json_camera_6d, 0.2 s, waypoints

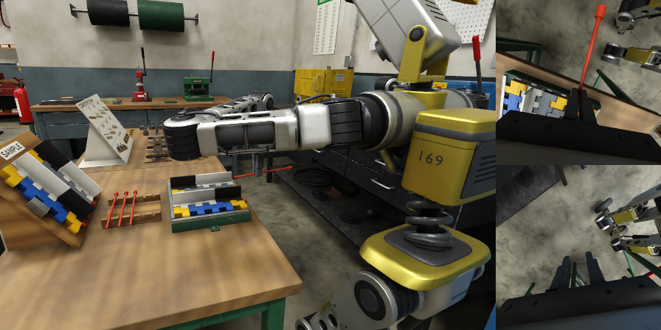R 459 -67 976, -2 94 34, 2 34 -94, 28. L 30 21 835, -2 94 34, 47 31 -83, 5. Base. Camera 412, 2 -94 -34
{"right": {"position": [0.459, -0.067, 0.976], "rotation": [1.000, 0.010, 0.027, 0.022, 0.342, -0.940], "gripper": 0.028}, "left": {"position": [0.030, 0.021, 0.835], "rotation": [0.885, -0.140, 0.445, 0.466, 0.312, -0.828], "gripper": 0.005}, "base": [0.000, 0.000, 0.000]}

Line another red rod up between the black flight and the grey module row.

{"right": {"position": [0.460, -0.067, 0.976], "rotation": [1.000, 0.010, 0.027, 0.022, 0.341, -0.940], "gripper": 0.028}, "left": {"position": [0.059, 0.030, 0.848], "rotation": [0.936, -0.104, 0.336, 0.351, 0.327, -0.878], "gripper": 0.000}, "base": [0.000, 0.000, 0.000]}
